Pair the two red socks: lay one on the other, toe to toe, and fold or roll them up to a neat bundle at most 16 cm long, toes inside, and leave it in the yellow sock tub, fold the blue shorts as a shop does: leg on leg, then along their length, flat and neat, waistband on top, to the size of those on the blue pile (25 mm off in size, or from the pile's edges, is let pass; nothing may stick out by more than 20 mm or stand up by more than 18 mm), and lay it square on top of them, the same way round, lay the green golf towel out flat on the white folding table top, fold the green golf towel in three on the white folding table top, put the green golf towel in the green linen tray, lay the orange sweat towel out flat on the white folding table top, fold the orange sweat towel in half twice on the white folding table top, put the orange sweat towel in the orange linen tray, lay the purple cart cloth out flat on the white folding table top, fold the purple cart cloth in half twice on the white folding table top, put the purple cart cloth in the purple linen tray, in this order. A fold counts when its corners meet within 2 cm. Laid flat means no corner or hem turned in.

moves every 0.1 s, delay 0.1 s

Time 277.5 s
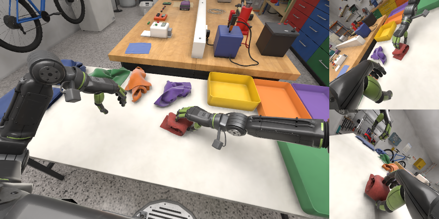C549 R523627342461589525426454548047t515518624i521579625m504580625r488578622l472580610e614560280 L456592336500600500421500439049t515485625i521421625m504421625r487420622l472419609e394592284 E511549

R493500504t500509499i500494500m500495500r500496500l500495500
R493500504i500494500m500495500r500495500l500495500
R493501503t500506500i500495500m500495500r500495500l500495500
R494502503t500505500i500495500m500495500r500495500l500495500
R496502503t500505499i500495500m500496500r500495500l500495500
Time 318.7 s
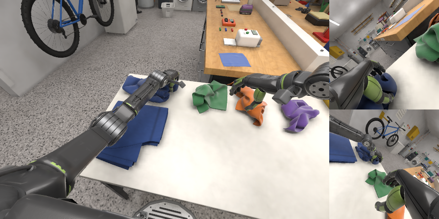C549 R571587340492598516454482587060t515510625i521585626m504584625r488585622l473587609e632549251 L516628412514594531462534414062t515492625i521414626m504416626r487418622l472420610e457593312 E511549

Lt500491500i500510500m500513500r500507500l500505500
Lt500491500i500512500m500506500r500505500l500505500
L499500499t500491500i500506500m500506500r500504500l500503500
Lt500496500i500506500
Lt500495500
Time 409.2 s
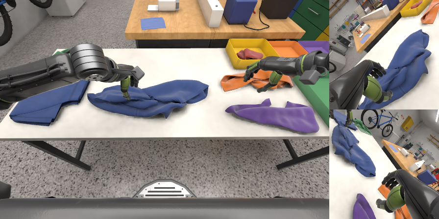C555 R585590345492599512444486581045t515517624i521576625m504577625r488577621l472579610e635547252 L473595341500600500479500402050t515486624i521421625m504420626r487420622l473418610e394558295 E500555

R505495506 L531517494500490500500
R504496505 L530519494500489500500e536511520
R504496505501500500500 L529520494500489500500
R505496504 L529521494500490500500
R505497503501500501500 L528521494500490500500
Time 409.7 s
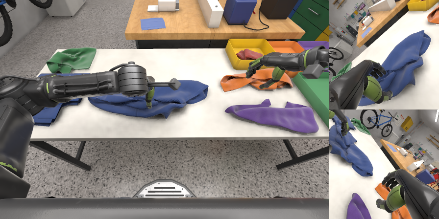C555 R588589348491599512443485581045t515517624i521576625m504577625r488577621l472579610e634546254 L490606338500600500499500400050t515486624i521421625m504420626r487420622l473418610e413566307 E500555

R503496503 L525519495501490500500
R503497502501500500500 L520516495501492500500
R501497501501500500500 L514512496500494500500
R500497500 L508508497500496500500
R499498500501500500500 L504504498
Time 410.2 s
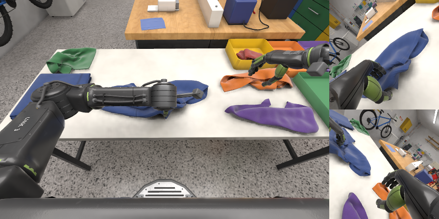C555 R590588350490599513443484581045t515517624i521576625m504577625r488577621l472579610e634546255 L502616336500600500516500401050t515486624i521421625m504420626r487420622l473418610e429574311 E500555

R499498499
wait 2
R499499499
hold
L498498499
R498499499
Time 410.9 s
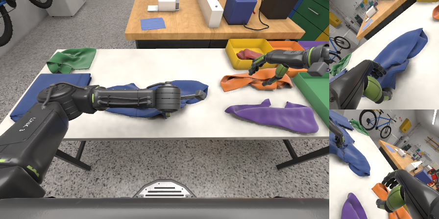C555 R590587351490599514444483581045t515517624i521576625m504577625r488577621l472579610e634546254 L503617336500600500517500401050t515486624i521421625m504420626r487420622l473418610e431575311 E500555

hold
hold
hold
L499501500500501500500
L498504501500502500500
L497508502500504500500e495499500
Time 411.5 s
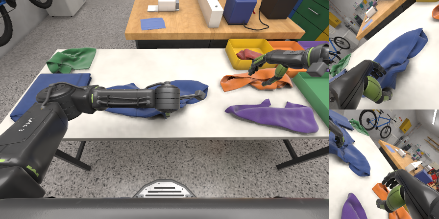C555 R590588351490599514444483581045t515517624i521576625m504577625r488577621l472579610e634546255 L503618336500600500516500401050t515486624i521421625m504420626r487420622l473418610e430574311 E500555

L497510502500504499500
L498511502500503499500
L499511501500502500500
L499511500
L499509499
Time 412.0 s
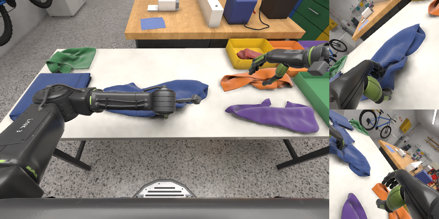C555 R590587351490599514443483581045t515517624i521576625m504577625r488577621l472579610e634546255 L503623337500600500511500401050t515486624i521421625m504420626r487420622l473418610e428575310 E500555

L499506499
L499504499
hold
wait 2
L499500499
L499501499
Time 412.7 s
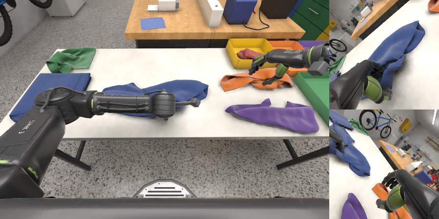C555 R590587351490599514444483581045t515517624i521576625m504577625r488577621l472579610e634546255 L503626337500600500511500401050t515486624i521421625m504420626r487420622l473418610e428577309 E500555

L499502499
L499502500
L499502499
L499502499
Li500499500
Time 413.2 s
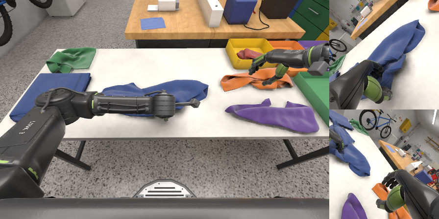C555 R590587351490599514444483581045t515517624i521576625m504577625r488577621l472579610e634546255 L503628337500600500511500401050t515486624i521421625m504420625r487420622l473418610e428578309 E500555

L499501499
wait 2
Lt500496500i500503500m500504500r500504500l500503500
Li500502500m500501500r500507500l500506500
L499501500t500497500i500503500m500503500r500503500l500501500
L499501501t500496500i500505500m500505500r500504500l500503500
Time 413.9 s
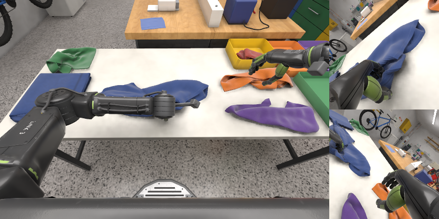C555 R590587351490599514444483581045t515517624i521576625m504577625r488577621l472579610e634546255 L503628338500600500511500401046t515483624i521422625m504422625r487423622l473421610e428578309 E500555

Lt500496500r500506500l500503500
L499501500i500505500m500505500l500503500
L499501500t500492500i500505500m500505500r500506500l500507500
L499502500t500496500m500505500r500505500l500503500
L499502500t500492500i500509500m500509500r500506500l500507499
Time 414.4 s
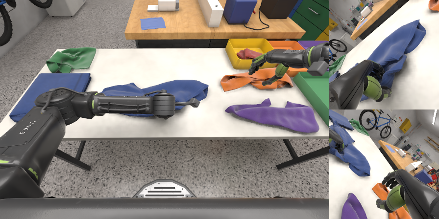C555 R590587351490599514443483581045t515517624i521576625m504577625r488577621l472579610e634546255 L503628339500600500511500401035t515478624i521428625m504428625r487430622l472425610e428578309 E500555

Lt500498499i500502500m500501500r500503500
L499502499t500491498i500505499m500502499r500503500l500505500
L499502499t501485496i500507498m500504499r500503500l500505500
L499501500t501485496i500508498
R499498499 L499501500
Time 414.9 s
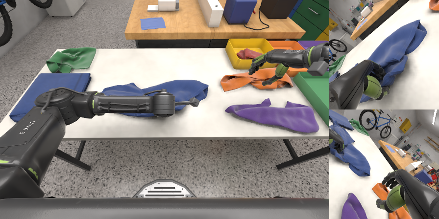C555 R590587351490599514444483581045t515517624i521576625m504577625r488577621l472579610e634546255 L502628339500600501511501401019t515468623i521434625m504433624r487436622l472434609e428578309 E500555

L499502500i500505499m500503499r500502499
Lt501496499l500501500
Lm500502500r500502500l500502500
hold
Lt500496499i499504499m500502500
Lr500502500l500501500
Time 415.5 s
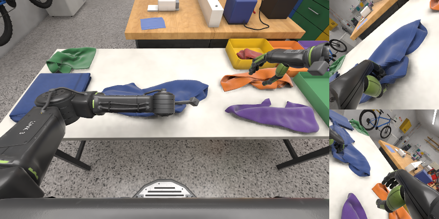C555 R590587351490599514444483581045t515517624i521576625m504577625r488577621l472579610e634546255 L502628340500600500511500401005t515459621i521440624m504438624r487440622l472438609e428578309 E500555

Lt501495499
L499499499500500500500t501495499i500504499m500502500l500501500
L499498499
L499497498i500505499r500502500l500501500
L498494498499500499500t501495498m500502500l500502500
L498490499t501494498i500505499
L499488499i500505499m500503499r500502499
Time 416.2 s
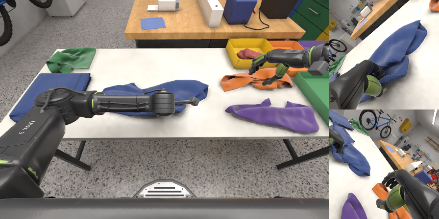C555 R590587351490599514444483581045t515517624i521576625m504577625r488577621l472579610e634546254 L502627340501600500511499401003t516458621i521441624m504439624r487442622l472440609e427577309 E500555

L499487500500501500500
L499487500i500506499l501501500
L498487500501501500500t501493498r500501500
L498487499501501500500
L499486500501501500500m500503499r500502500l500501500
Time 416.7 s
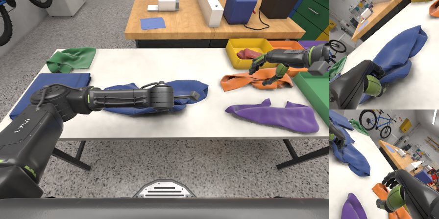C555 R590587351490599514443483581045t515517624i521576625m504577625r488577621l472579610e634546254 L502621340501600500509500400003t516459622i521442625m504440624r487443621l473442609e427575309 E500555

L499487500501502500500t501492497i499506498
L498487500502502500500l500501500
L498487500502502500500m501503500
L498487500502502500500i500507498
L498487500502503500500l500501500e498490502
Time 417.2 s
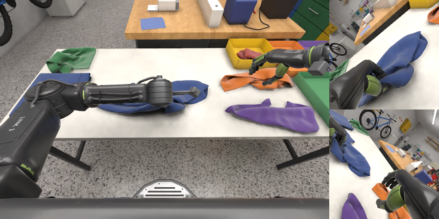C555 R590587351490599514444483581045t515517624i521576625m504577625r488577621l472579610e634546254 L501614340500600503506503400002t515458622i520442625m504441624r487445621l473443609e425572310 E500555

L499487500503503500500t501491497m500503499r500501500
L499488500503503500500
L499490501502502500500m500503499l500501500
L499492500501501500500i500508498m500504499r500501500
L498495500501501500500
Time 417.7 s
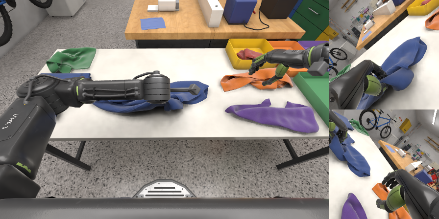C555 R590587351490599514443483581045t515517624i521576625m504577625r488577621l472579610e634546254 L501609341500600507501507400002t516458622i521442625m504442625r487445622l473444609e424568311 E500555

L498497499501501500500t501490496r500501500
L499498499i499508497m500504498r500502500l500501500
Lt501489496
hold
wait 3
R498498498501499501500 L498492500502501500500
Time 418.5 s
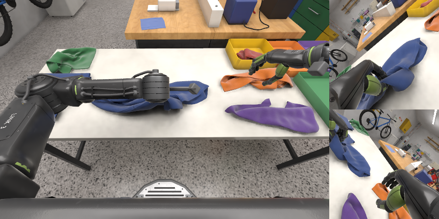C555 R590587351490599514444483581045t515517624i521576625m504577625r488577621l472579610e634546254 L501607342500600508500508400001t516459623i521442625m504443625r487447622l472445609e423567311 E500555

R497496496 L496484503503502500500
R497495495502499501500 L495476505505503500500
R496494494502498502500 L494471506506503500500
R495494493502497502500 L493467507507504500500e491481501
R495494493503497502500 L492465508507505500500e488480499
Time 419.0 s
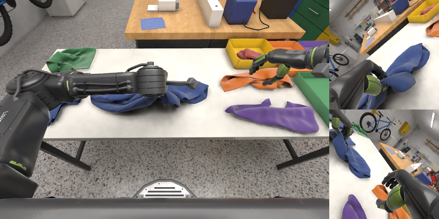C555 R589585349487598516442479579045t515517624i521576625m504577625r488577621l472579610e635546252 L499598344501599515496515401001t516459623i521442625m504443625r487447622l472445609e421563311 E500555

R495494494503498502500 L491464508507505499500e487482497
R495494494503498502500 L490463508507504499500e487482497
R494495494503498502500 L490465508507504499500e487484496
R495494494503498503500 L490464508507505499500
R495494495503498503500 L490463508507504499500
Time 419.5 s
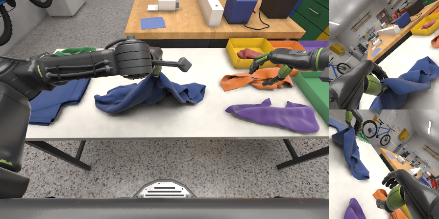C555 R586583346483596521440473575045t515517624i521576625m504577625r488577621l472579610e635547249 L495580350504596528488528405001t516459623i521442625m504443625r487448622l472445609e414553310 E500555

R494496495503498502500 L490466508506504499500
R494495495503498502500 L490464508506504499500
R495496495503498502500 L489464508506504499500
R495496495503498503500 L489464508506505498500
R494496495503498503500 L488465507506505498500e487487491
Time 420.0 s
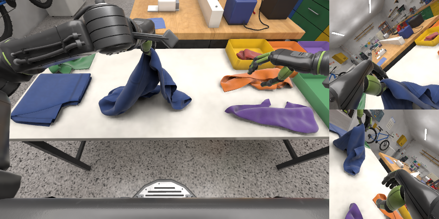C555 R584581344478594525438466571045t515517624i521576625m504577625r488577621l472579610e636547246 L490561355508592538481539410001t516459623i521442625m504443624r487448622l472445609e407547306 E500555

R493496495503499502500 L488465507506504498500e488487491
R494495495503499502500 L488464508506504498500e490489492
R495495496503498503500 L488464508506504498500
R494496496503498503500 L488465508506504498500
R494497496502499503500 L488467508506504498500
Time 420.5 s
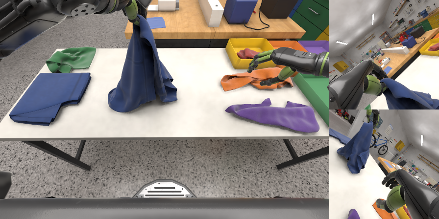C555 R581578343472591530438459567045t515517624i521576625m504577625r488577621l472579610e636547243 L485541360514587547475549417001t516458623i521442625m504444624r487448622l472445609e401539302 E500555

R494496496503499502500 L487466507505504498500
R494497496503499502500 L487465507505504498500
R494497496503499503500 L487465507505504498500
R494497496503498503500 L486465507505504498500e495491495
R494497497503499503500 L486465507505504498500e496490495
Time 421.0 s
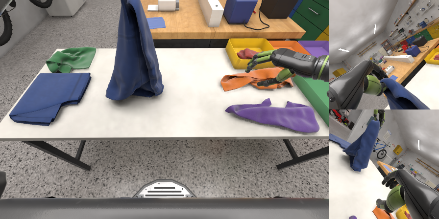C555 R578577341467588534439452563045t515517624i521576625m504577625r488577621l472579610e636548241 L479523365521582554470558424000t516458623i521442625m504444624r487448622l472445609e398536299 E500555

R494497497502499502500 L487469506505503498500e498492496
R495498497502499502500 L489475505504503498500e499495498
R496497498 L491480503
R497498498501500501500 L493486502502501499500
hold
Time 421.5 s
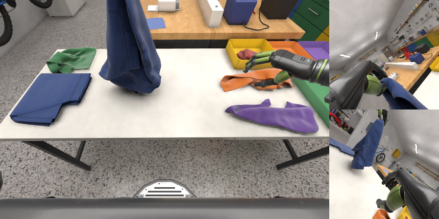C555 R576577340463585537440447560045t515517624i521576625m504577625r488577621l472579610e636548240 L473509369527577558468564430000t516458623i521442625m504444624r487448622l472445609e397533297 E500555

L498496499
hold
hold
hold
L499499498
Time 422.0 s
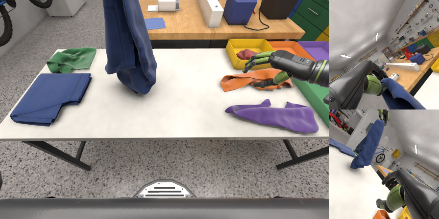C555 R575577340462585537440447560045t515517624i521576625m504577625r488577621l472579610e636548239 L472507370527577558468564431000t516458623i521442625m504444624r487448622l472445609e397532297 E500555

E500495
E500476
E500451
E500435
E500440
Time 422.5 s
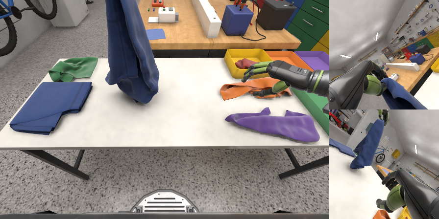C550 R575579339462585537440447560045t515517624i521576625m504577625r488577621l472579610e636549238 L472509368527577558468564431000t516458623i521442625m504444624r487448622l472445609e397534296 E500550

hold
hold
hold
hold
hold
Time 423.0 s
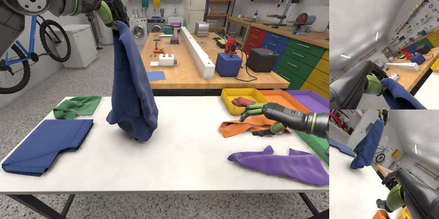C538 R575583336462585537440447560045t515517624i521576625m504577625r488577621l472579610e636553235 L472513365527577558468564431000t516458623i521442625m504444624r487448622l472445609e397538293 E500538

hold
hold
hold
hold
hold
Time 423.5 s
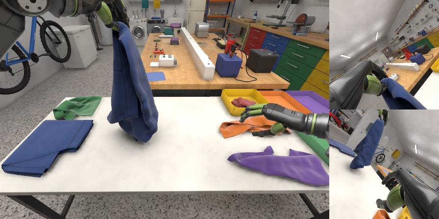C538 R575583336462585537440447560045t515517624i521576625m504577625r488577621l472579610e636554235 L472513365527577558468564431000t516458623i521442625m504444624r487448622l472445609e397538293 E500538

hold
hold
hold
hold
hold
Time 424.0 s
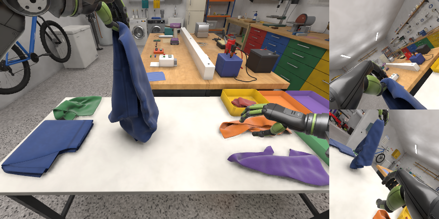C538 R575583336462585537440447560045t515517624i521576625m504577625r488577621l472579610e636554235 L472513365527577558468564431000t516458623i521442625m504444624r487448622l472445609e397538293 E500538

hold
hold
hold
hold
hold
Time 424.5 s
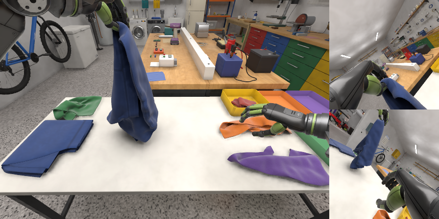C538 R575583336462585537440447560045t515517624i521576625m504577625r488577621l472579610e636554235 L472513365527577558468564431000t516458623i521442625m504444624r487448622l472445609e397538293 E500538

hold
hold
hold
hold
hold
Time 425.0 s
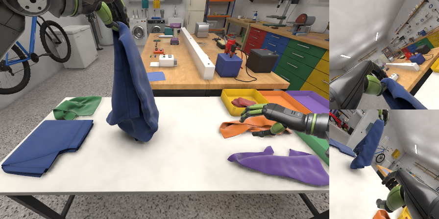C538 R575583336462585537440447560045t515517624i521576625m504577625r488577621l472579610e636554235 L472513365527577558468564431000t516458623i521442625m504444624r487448622l472445609e397538293 E500538

hold
hold
hold
hold
hold
